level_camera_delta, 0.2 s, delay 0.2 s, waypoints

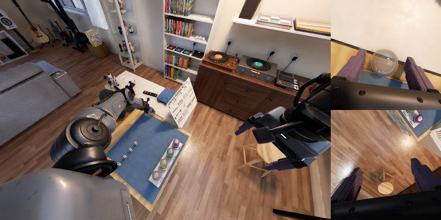R 253 312 97, 0 100 0, -42 0 91, 94. L -152 941 665, 19 91 37, 91 -3 -40, 76. Base. Camera 1736, 0 81 58, 100 0 0

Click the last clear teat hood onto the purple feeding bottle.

L500502500500500500466 B500500500
